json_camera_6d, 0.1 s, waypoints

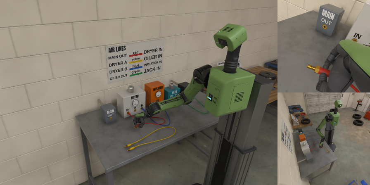R -10 259 1522, -23 94 24, -66 -33 67, 3, tips 19 34 106, 19 58 108, 7 45 63, -10 43 55. Base. Camera 986, 0 -89 -45
{"arm": {"position": [-0.010, 0.259, 1.522], "rotation": [-0.717, 0.008, -0.697, -0.659, -0.333, 0.674], "gripper": 0.003, "thumb": [0.019, 0.034, 0.106], "index": [0.019, 0.058, 0.108], "middle": [0.007, 0.045, 0.063], "ring": [-0.010, 0.043, 0.055]}, "base": [0.000, 0.000, 0.000]}

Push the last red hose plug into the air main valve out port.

{"arm": {"position": [-0.010, 0.258, 1.522], "rotation": [-0.713, 0.009, -0.701, -0.663, -0.332, 0.671], "gripper": 0.000, "thumb": [0.019, 0.043, 0.101], "index": [0.020, 0.048, 0.103], "middle": [0.007, 0.045, 0.062], "ring": [-0.010, 0.043, 0.055]}, "base": [0.055, -0.001, -0.052]}
